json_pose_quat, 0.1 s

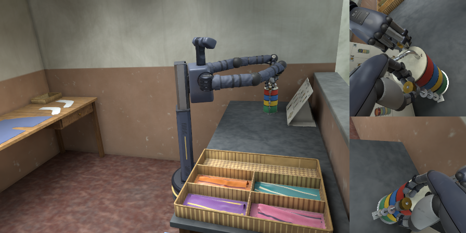R 599 56 1006, -1 0 -100, -32 95 0, 42, tips 15 19 124, 24 75 126, 6 75 125, -10 40 66, -22 39 59. L 652 185 1006, 0 0 -100, 24 97 0, 16, tips 14 -30 124, 23 -60 125, 5 -63 125, -10 -43 56, -22 -42 51. Base. Camera -105 -2141 1630, -4 94 -34, 100 1 -8
{"right": {"position": [0.599, 0.056, 1.006], "rotation": [0.005, 0.164, -0.986, -0.001], "gripper": 0.042, "thumb": [0.015, 0.019, 0.124], "index": [0.024, 0.075, 0.126], "middle": [0.006, 0.075, 0.125], "ring": [-0.010, 0.040, 0.066], "little": [-0.022, 0.039, 0.059]}, "left": {"position": [0.652, 0.185, 1.006], "rotation": [0.000, -0.123, -0.992, 0.000], "gripper": 0.016, "thumb": [0.014, -0.030, 0.124], "index": [0.023, -0.060, 0.125], "middle": [0.005, -0.063, 0.125], "ring": [-0.010, -0.043, 0.056], "little": [-0.022, -0.042, 0.051]}, "base": [0.000, 0.000, 0.000]}

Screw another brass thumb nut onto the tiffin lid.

{"right": {"rotation": [0.005, 0.164, -0.987, -0.001], "gripper": 0.032, "thumb": [0.015, 0.023, 0.124], "index": [0.024, 0.069, 0.126], "middle": [0.006, 0.071, 0.125]}, "left": {"position": [0.653, 0.186, 1.006], "gripper": 0.001, "thumb": [0.014, -0.047, 0.118], "index": [0.022, -0.052, 0.122], "middle": [0.005, -0.050, 0.120]}}
